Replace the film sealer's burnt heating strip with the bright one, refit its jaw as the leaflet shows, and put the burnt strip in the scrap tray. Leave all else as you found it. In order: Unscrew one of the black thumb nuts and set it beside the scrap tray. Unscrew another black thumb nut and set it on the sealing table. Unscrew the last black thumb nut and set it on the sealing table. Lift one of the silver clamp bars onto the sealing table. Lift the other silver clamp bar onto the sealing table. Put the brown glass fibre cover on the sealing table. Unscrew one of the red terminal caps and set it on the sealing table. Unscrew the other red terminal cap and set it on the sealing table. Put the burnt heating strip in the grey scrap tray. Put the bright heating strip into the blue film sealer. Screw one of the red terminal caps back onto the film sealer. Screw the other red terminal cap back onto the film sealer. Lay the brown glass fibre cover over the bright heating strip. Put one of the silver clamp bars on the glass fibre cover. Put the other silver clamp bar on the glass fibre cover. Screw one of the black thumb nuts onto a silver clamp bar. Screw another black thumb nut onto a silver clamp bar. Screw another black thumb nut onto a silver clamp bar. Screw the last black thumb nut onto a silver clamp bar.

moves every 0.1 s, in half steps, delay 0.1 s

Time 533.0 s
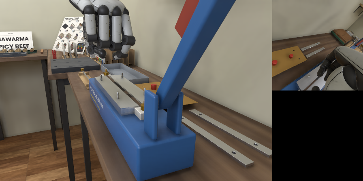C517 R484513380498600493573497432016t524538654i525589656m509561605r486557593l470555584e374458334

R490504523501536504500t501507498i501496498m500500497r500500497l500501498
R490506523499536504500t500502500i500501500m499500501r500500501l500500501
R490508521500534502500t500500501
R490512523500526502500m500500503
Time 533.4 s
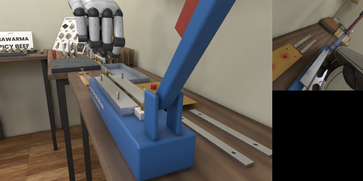C517 R483513384496600494552497415009t524544653i525587655m509562603r486557592l470556583e382459341

R488516522501516504500
R492520513501508504500
R495520505
R498512500
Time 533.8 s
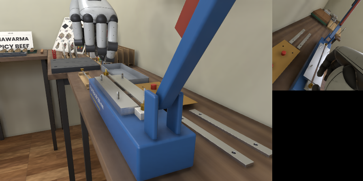C517 R481517389494600495539498408012t524542655i525590656m509562606r486557594l470555585e386460346

R498504498500500500500
hold
hold
hold
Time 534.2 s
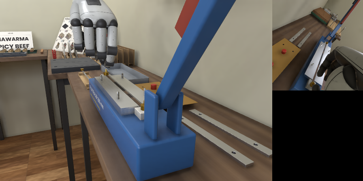C517 R481519389494600495539498408012t524542655i525590656m509562606r486557594l470555585e386460346

R500504500
R502512500
R500516500
R498514498
hold
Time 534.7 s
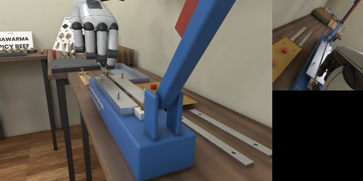C517 R481520389493600495539498408012t524542655i525590656m509562606r486557594l470555585e387460346

hold
hold
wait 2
R500500500
hold
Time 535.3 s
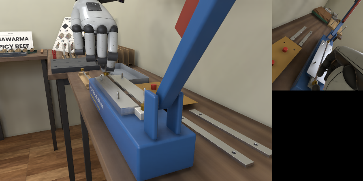C517 R481522389493600495539498408012t524542655i525590656m509562606r486557594l470555585e387460346

R498502498
R498502498
hold
R500502500
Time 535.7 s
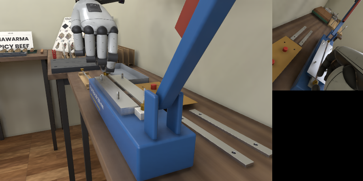C517 R481522389493600495539498408012t524542655i525590656m509562606r486557594l470555585e387460346

hold
R500502498
R500502498
R500504500
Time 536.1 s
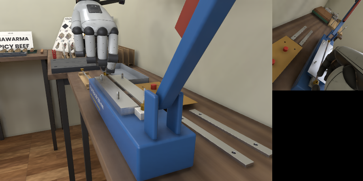C517 R481523389493600495539498408012t524542655i525590656m509562606r486557594l470555585e387460347

hold
R498502498
R498502498
R500502500
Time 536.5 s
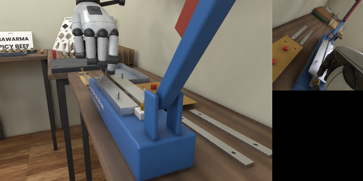C517 R481524389493600495539498408012t524542655i525590656m509562606r486557594l470555585e387460347

R500502500
hold
R499502496
hold
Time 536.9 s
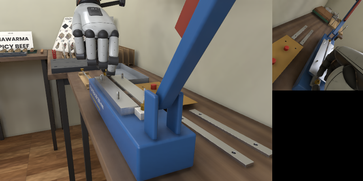C517 R481525389494600495539498408012t524542655i525590656m509562606r486557594l470555585e387461347

R498502498
R498498500i499501501
Ri499502501
hold
R500500498
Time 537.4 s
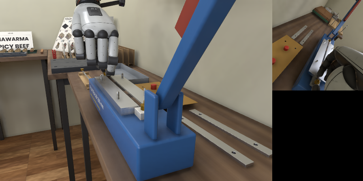C517 R481525389494600495539498408013t524542655i525591656m509562606r486557594l470555585e387460347

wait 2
Rt500506500i500496500
hold
Ri500495500
Rt500502500i500495500
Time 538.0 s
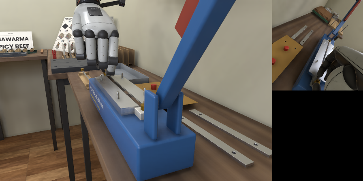C517 R481525389494600495539498408006t524548655i525588656m509562606r486557594l470555585e387460347

Ri501495500
Rt500502500i501495500
Rt500503500i501495500
Rt500504500i500495500
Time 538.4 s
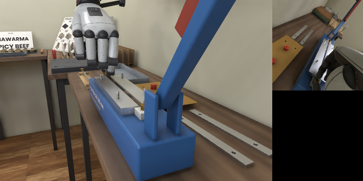C517 R481525389493600495539498408001t524550655i526582656m509562606r486557594l470555585e387460347

Rt500499500i499500500
Rt500502498i500498498m500500499r500500499l500500499
Ri501497498m500500496r500500496l500500497
Rt501504499i501496499m500499495l501500496
R498498498t500503499m500500495r500500496l501501496
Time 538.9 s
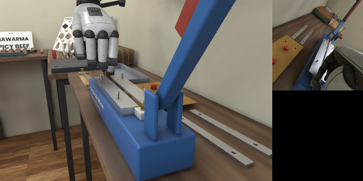C517 R481525389493600495539498408000t524551654i526580656m509562603r486557591l470555583e387461347

Rt500504498i500496498m500500495r500500496l501501496
Rt500505498i500495497m500500495r500501496l501501496
Rt501506498i501494497m500500496r500501496l500501497
Rt501505498i501495498m500500496r500501496l500501497
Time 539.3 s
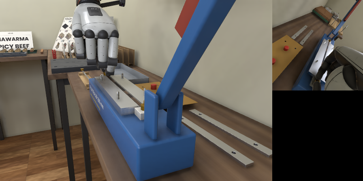C517 R481525389493600495539498408000t524551654i526580657m509561596r486557586l470557578e387460347

Rt500503499i500496499m500501497r500501497l500501497
Rr500502498l500501498
Rt500504499i501496498m500501499
R498498498t500505498i501495497m500501498r500502498l500501499
R498496500t500506498m500501498
